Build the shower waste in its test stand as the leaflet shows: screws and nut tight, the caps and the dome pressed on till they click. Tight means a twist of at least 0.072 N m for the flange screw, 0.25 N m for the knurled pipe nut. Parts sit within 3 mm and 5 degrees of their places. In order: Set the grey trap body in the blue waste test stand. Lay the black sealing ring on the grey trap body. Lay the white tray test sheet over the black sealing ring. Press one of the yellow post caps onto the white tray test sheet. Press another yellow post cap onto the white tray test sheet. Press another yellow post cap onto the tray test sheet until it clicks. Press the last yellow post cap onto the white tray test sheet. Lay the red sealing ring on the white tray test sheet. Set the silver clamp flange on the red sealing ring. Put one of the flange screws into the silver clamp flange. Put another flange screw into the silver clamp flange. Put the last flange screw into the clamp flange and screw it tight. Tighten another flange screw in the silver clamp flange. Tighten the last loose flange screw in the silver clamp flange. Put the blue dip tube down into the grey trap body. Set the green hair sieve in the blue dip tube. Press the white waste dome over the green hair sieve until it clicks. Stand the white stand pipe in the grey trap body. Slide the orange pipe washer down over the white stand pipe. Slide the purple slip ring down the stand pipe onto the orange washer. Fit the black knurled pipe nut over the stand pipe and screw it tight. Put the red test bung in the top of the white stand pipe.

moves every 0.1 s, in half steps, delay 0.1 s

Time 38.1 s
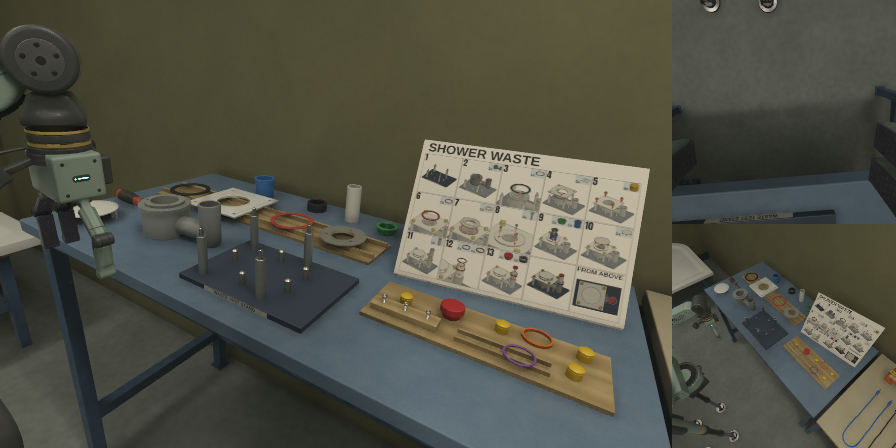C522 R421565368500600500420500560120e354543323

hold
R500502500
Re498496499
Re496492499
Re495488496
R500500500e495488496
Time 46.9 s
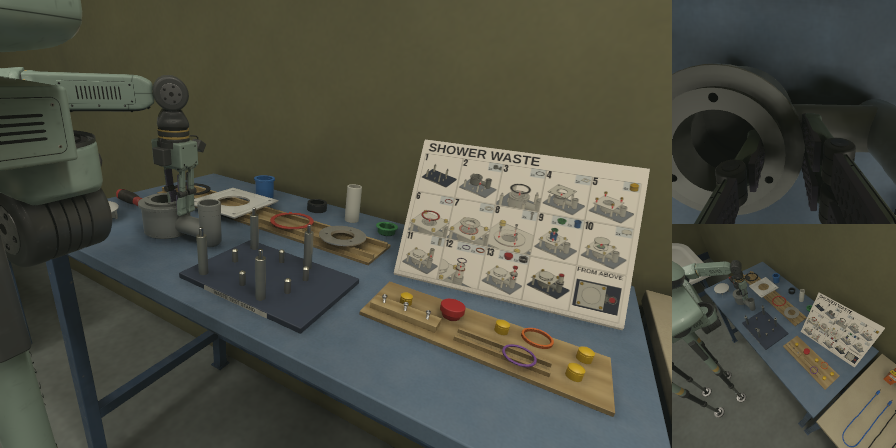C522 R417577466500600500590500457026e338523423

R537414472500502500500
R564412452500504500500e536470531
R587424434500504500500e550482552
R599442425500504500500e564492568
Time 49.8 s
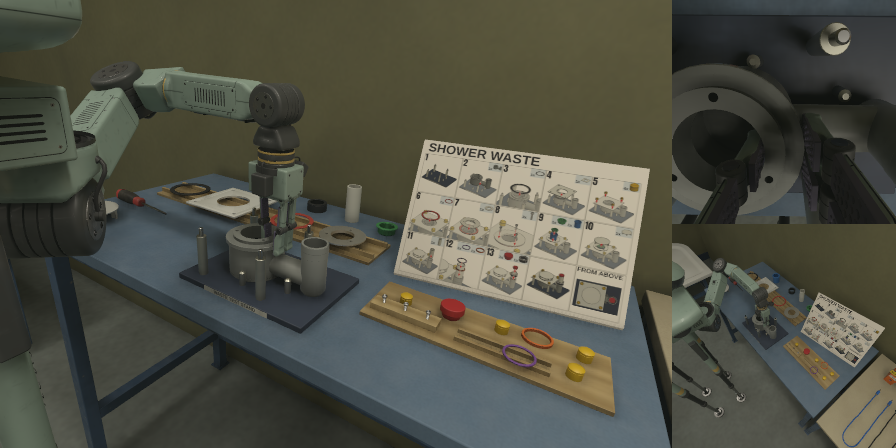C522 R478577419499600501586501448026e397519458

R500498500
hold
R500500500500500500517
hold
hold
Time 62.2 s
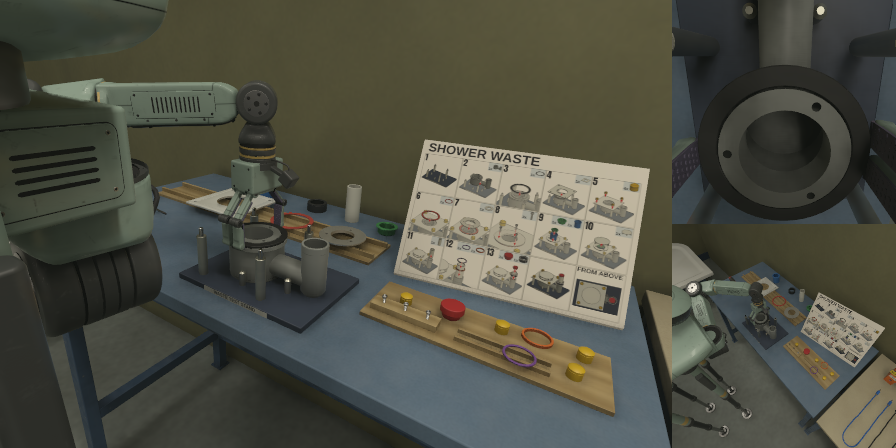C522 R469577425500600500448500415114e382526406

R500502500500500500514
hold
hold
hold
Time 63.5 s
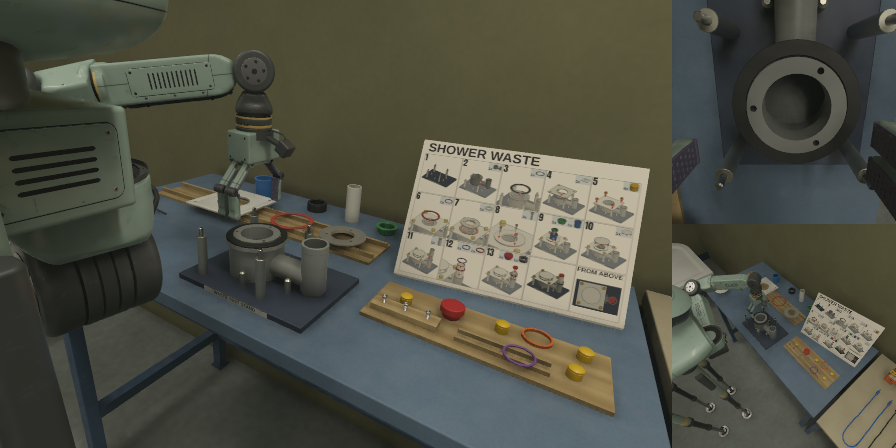C522 R464564434500600500448500415110e381523404

R437504614500500500460
R434516617502500501464
R433522619
R436526618e513502513
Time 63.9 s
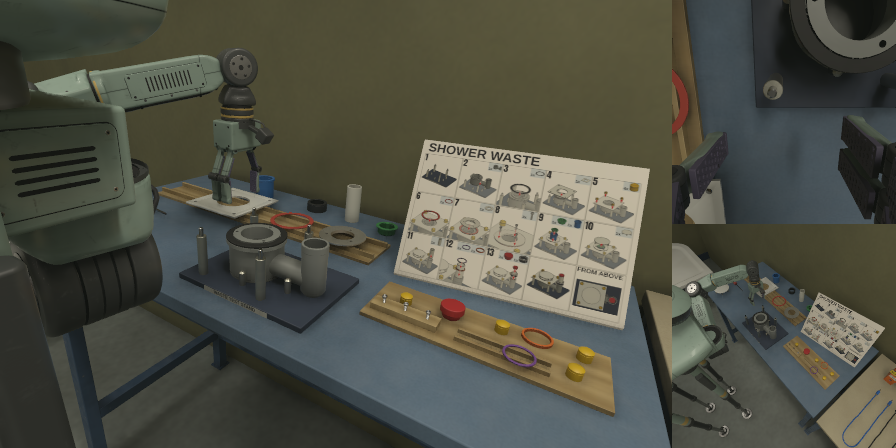C522 R453565455500600499448499415079e381527405

R436526618e518486510
R433528619e525492519
R433534619
R437544614
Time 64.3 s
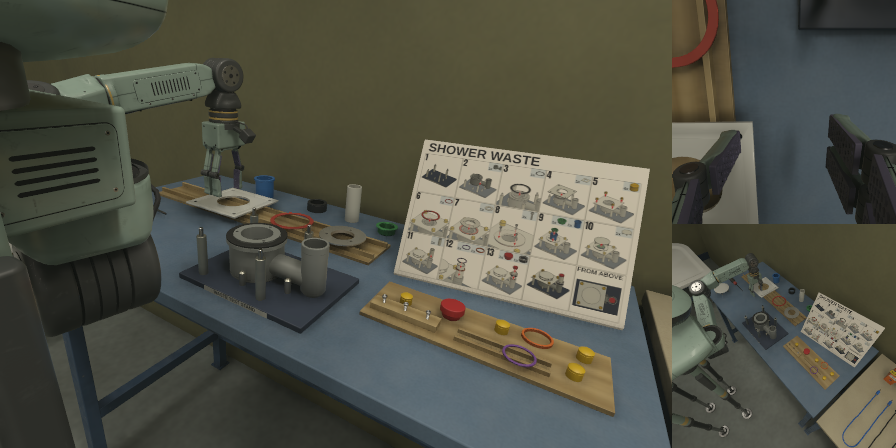C522 R438571482500600499448499415066e386528411

R443552608
R454558588
R467558563504498501500
R479550537
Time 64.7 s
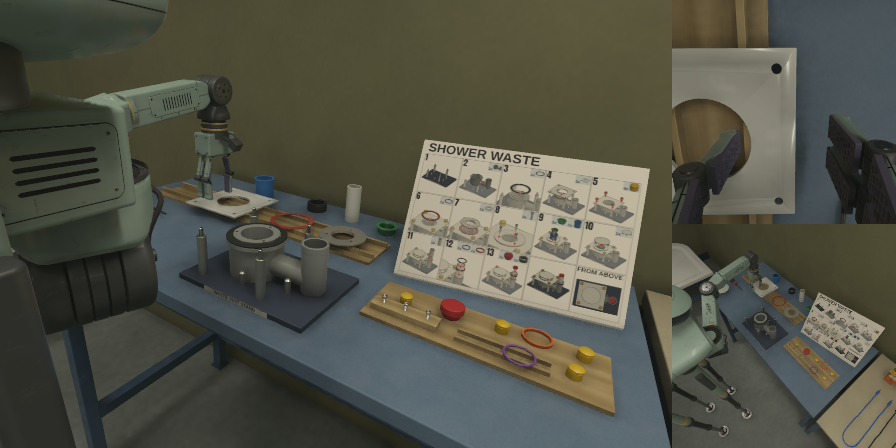C522 R429581499500600499448499415066e393533417

R490536518
R498520506
hold
hold
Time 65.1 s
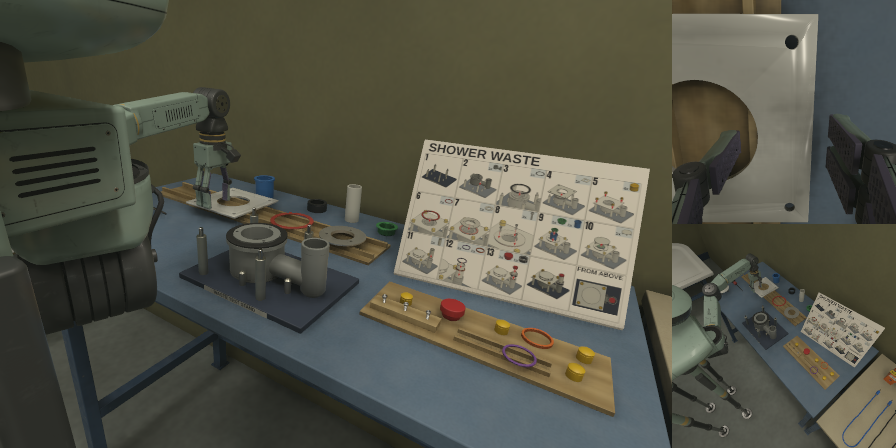C522 R427587502500600500448500414066e395537419

hold
R498506499
R498512499
R498516499
R500514500
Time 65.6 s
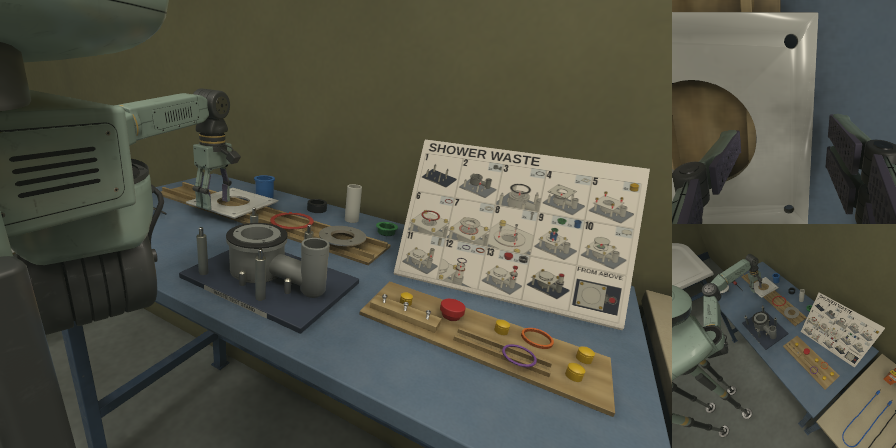C522 R427588502500600500448500414066e394538418

R500510500
hold
hold
R500500500500500500460
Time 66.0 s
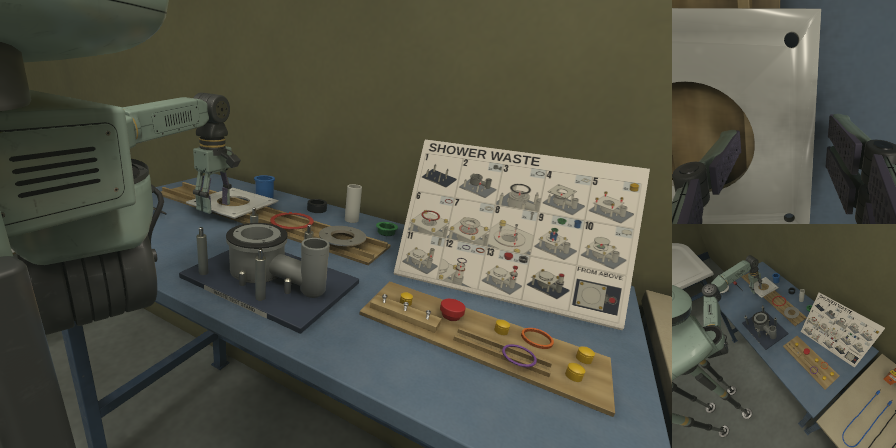C522 R427590502500600500448500414066e394539418

R500500500500500500460
R500500500500500500460
R500500500500500500460
R500500500500500500460
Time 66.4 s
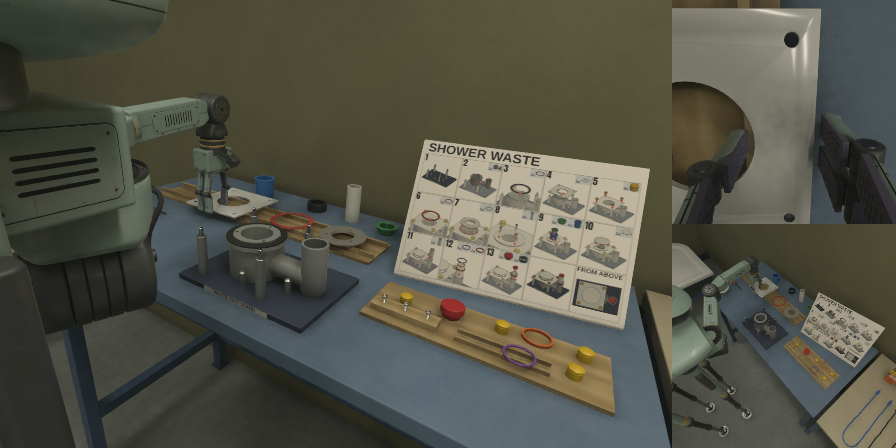C522 R427590502500600500448500414050e394539418

R498500499500500500490
R498500499500500500490
R498500499500500500490
R500500500
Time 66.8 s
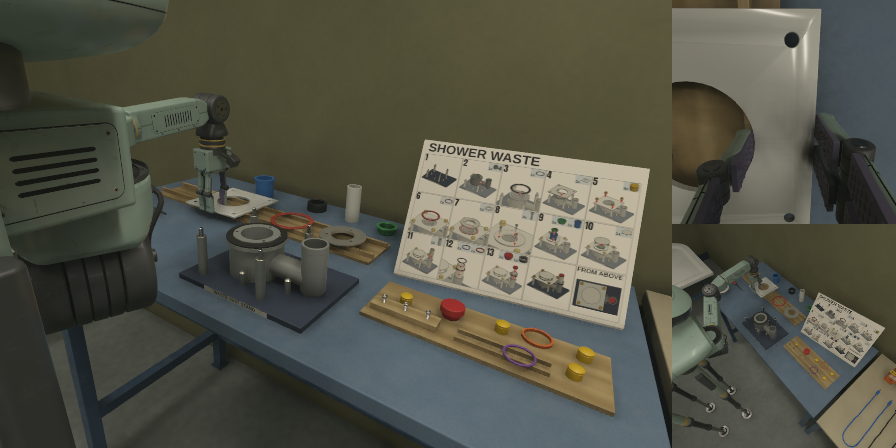C522 R426590502500600500448500414045e394539418

hold
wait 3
R501488498
R502472494500504500500
R511448480500516500500
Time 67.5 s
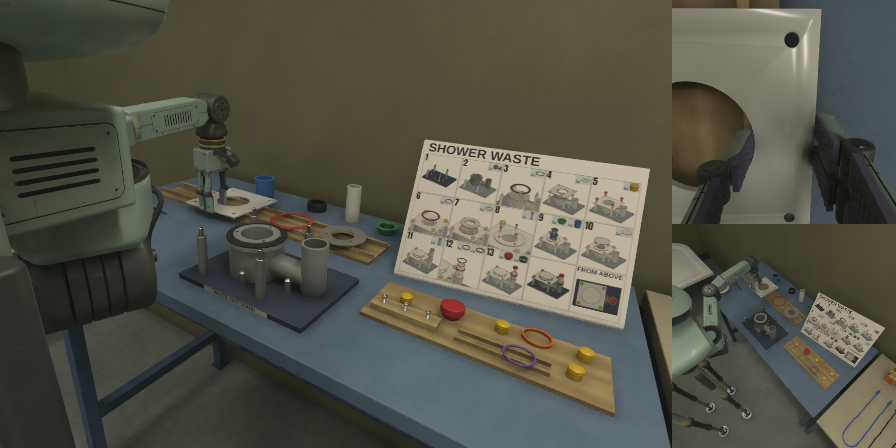C522 R426589502500600500448500414044e394537418

R520432460500528500500
R529428432500546500500
R534436410500560500500
R542444394498570499500
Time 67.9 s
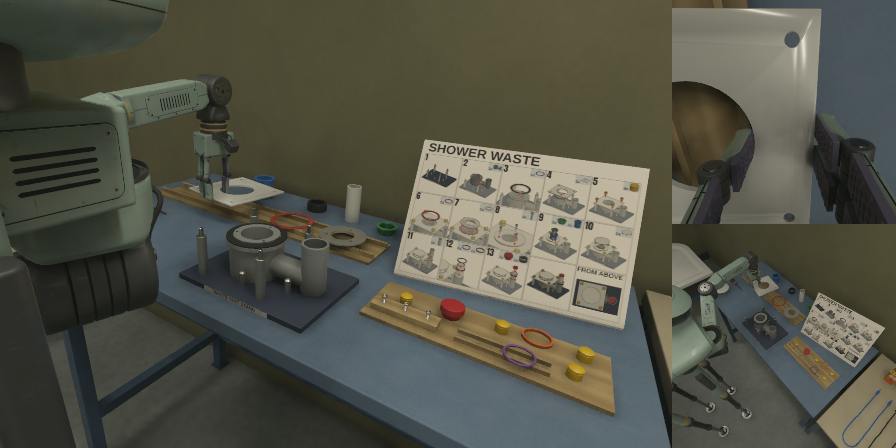C522 R430577494499600501432500426044e390532414

R545448389498576499500
R549456385498582499500
R548460387498584499500e471472461
R546464387496582499500e477468463
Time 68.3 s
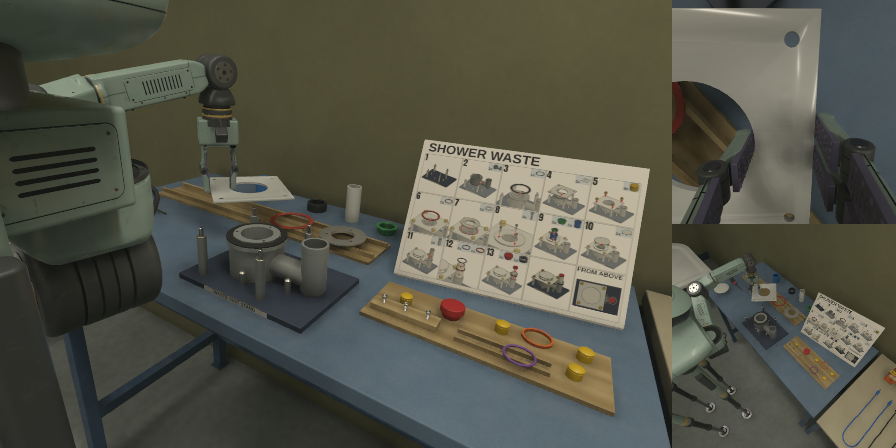C522 R441566469499600502402500479044e379526403

R547468385496578499500e480480470
R546478387496570499500
R544490392498562499500
R535510413498546499500
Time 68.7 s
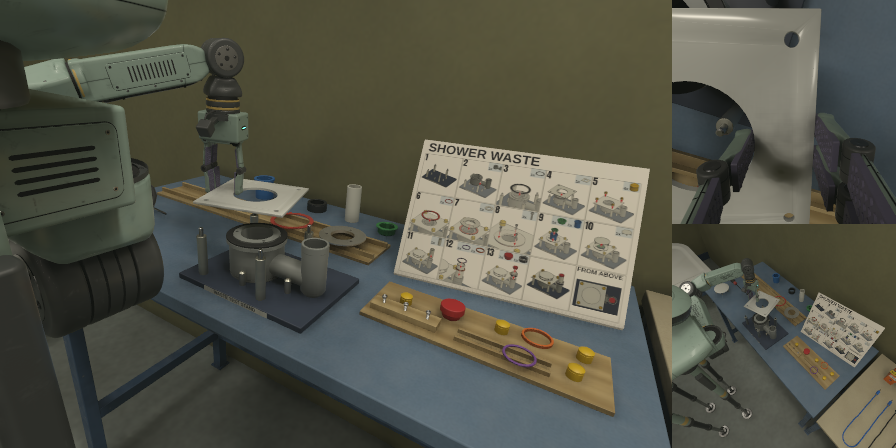C522 R449560448499600501404499527044e376523399

R528526434496534499500
R516530463496520499500
R507526485499510497500
R501516498
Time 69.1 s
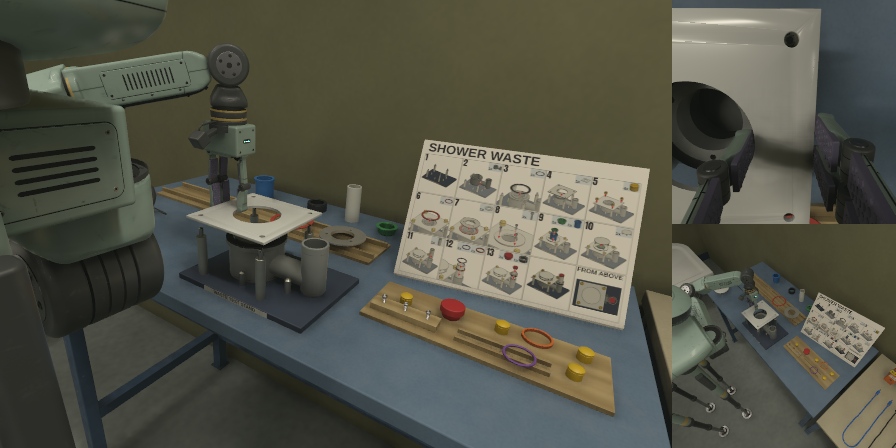C522 R455564434499600501414499551044e375526399

R500506500
R500500500498500499500
hold
hold
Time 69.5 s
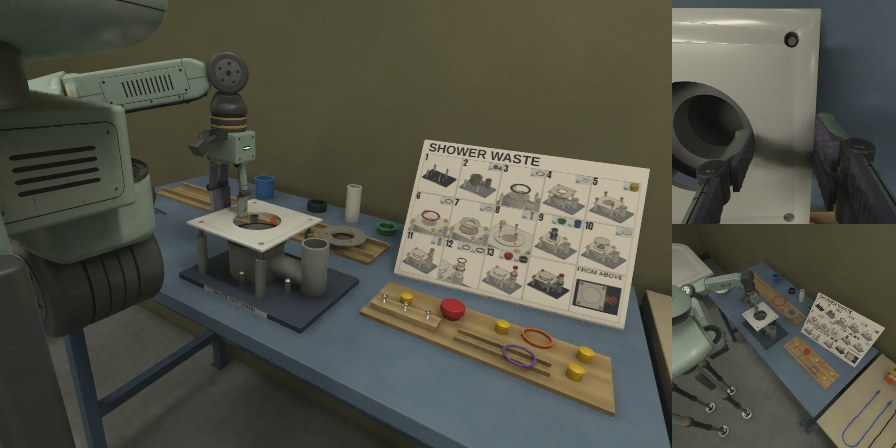C522 R455566434500600501415500552044e374528399

R500504500
R500508500
R500510500
R500508500
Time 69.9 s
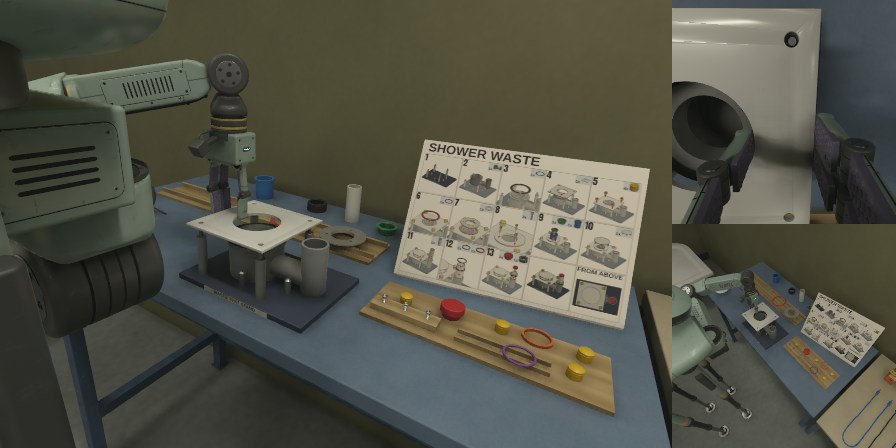C522 R455567434500600500415500552044e374529399

R500508500
R500506500
R500506500
R500504500
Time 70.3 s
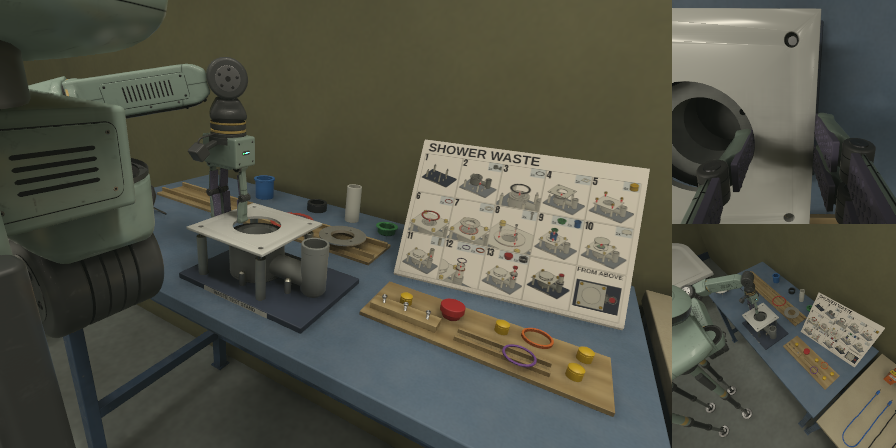C522 R455569434500600500415500552044e374530399

hold
R500500500
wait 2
R500504500
R500508500
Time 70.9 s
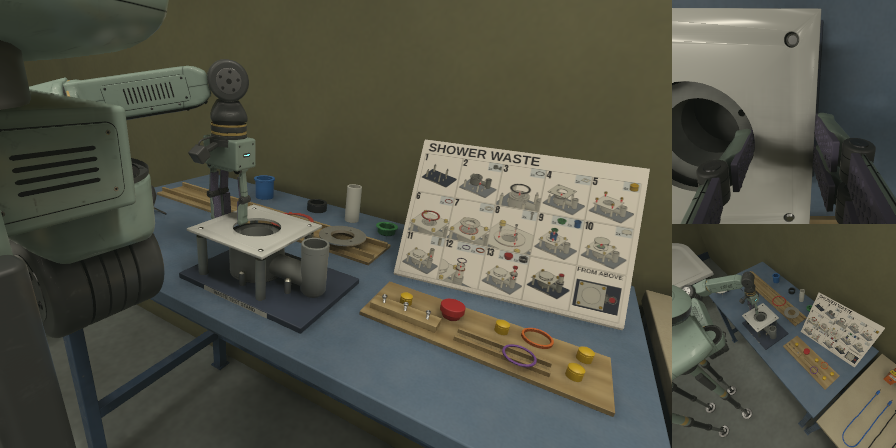C522 R455570434500600500415500552044e374530399

R500510500
R500510500
hold
hold
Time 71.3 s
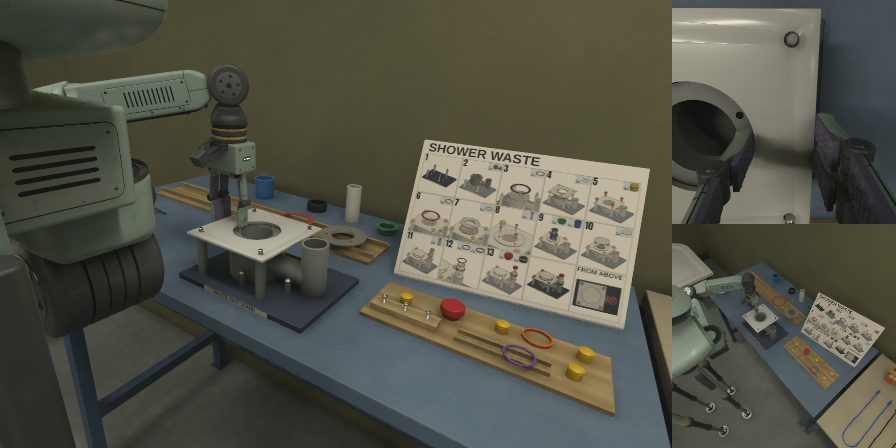C522 R455572434500600500415500552044e374531399

hold
R500502500500500500514
R500502500500500500511
hold
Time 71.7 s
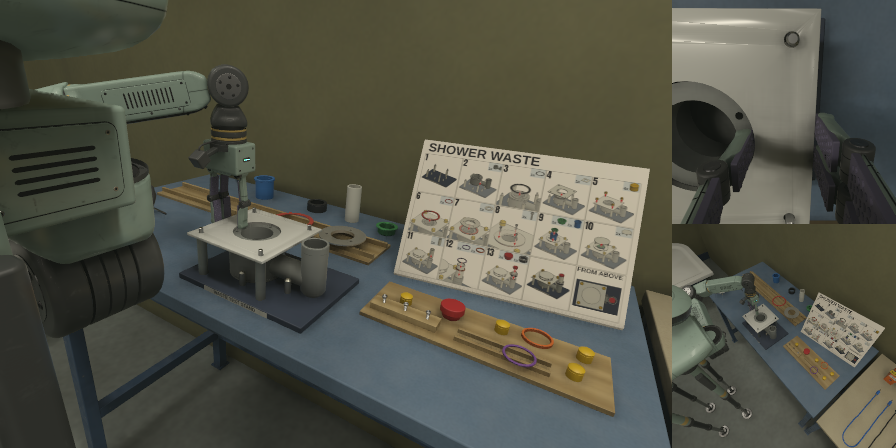C522 R455572434500600500415500552046e373531399

hold
R500500500
hold
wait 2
R500486500
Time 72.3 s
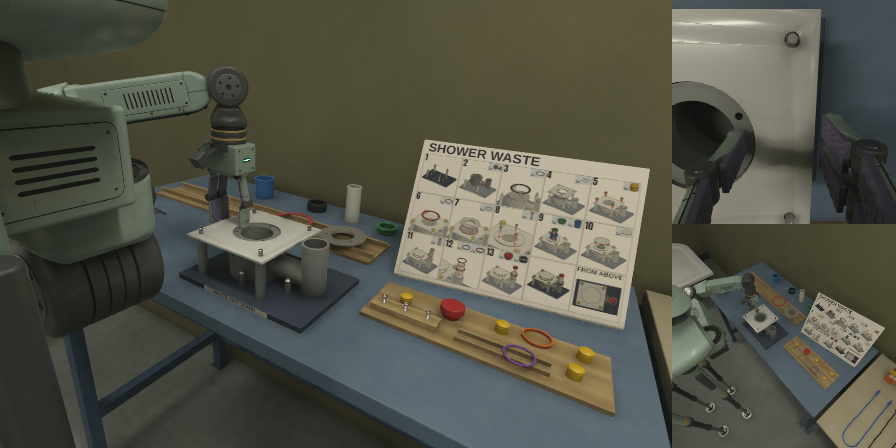C522 R455572434500600500415500552056e373531399

R503468499e507476498
R519446494500502500500
R540434486500504500480
R578444475500506500500
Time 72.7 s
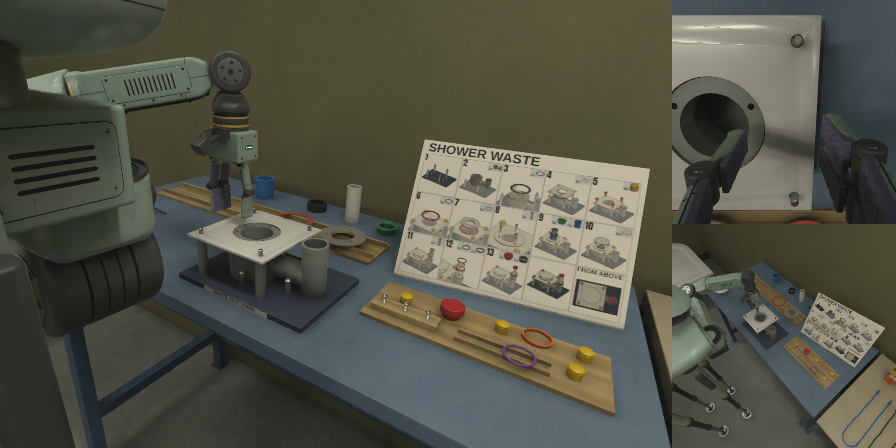C522 R459562432500600500415500553056e377525401

R606466466499508502500
R624488457500510500500e592456554
R629504454500510500500e597462551
R631516455501510498500e606470550
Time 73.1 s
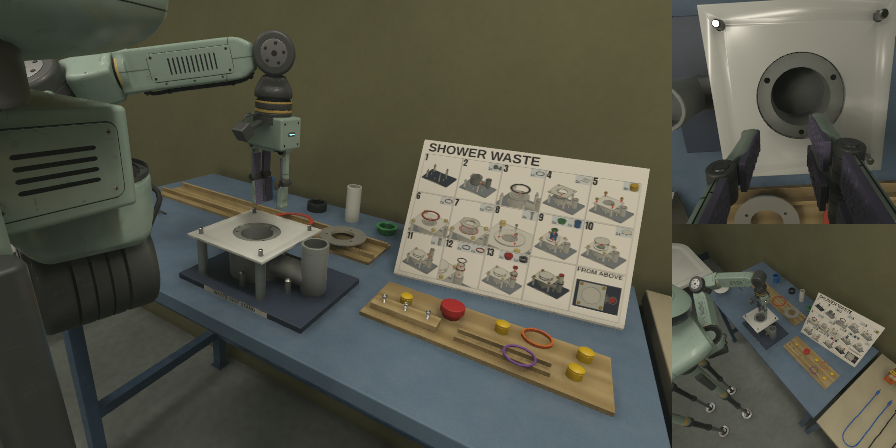C522 R482558424499600500419499559036e395516411

R630522457499512497500e613500559
R628526456499512497500e623522562
R629530454499512497500e627516549
R625536453501512498500
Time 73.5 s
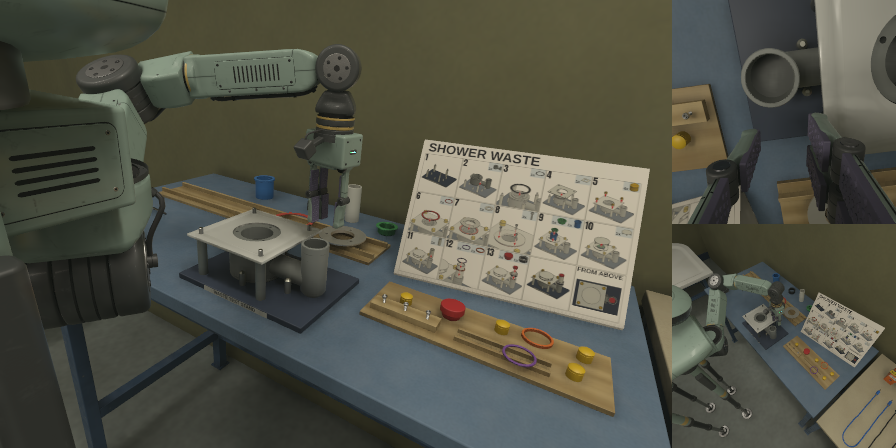C522 R509563415499600500424500565036e420516423

R625542455501512498500
R619554459501510498500
R607564464501508498500
R581572472501508498500
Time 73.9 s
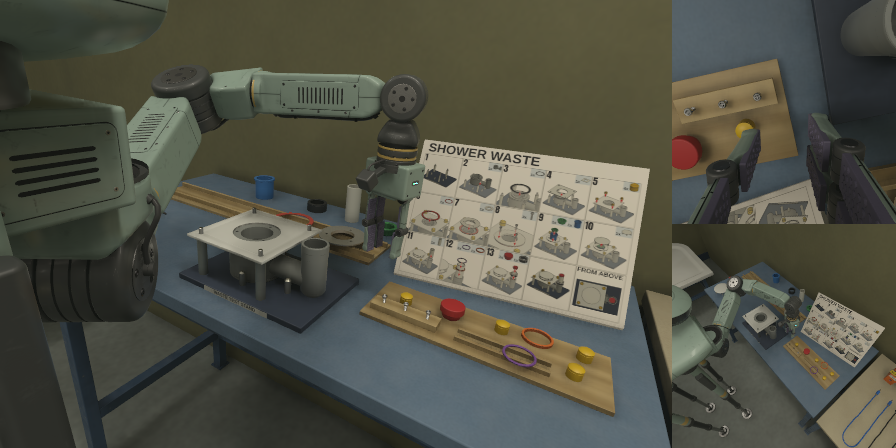C522 R531572407499600500429499570036e440517425

R554572482
R528560492
R511542497499502497500
hold
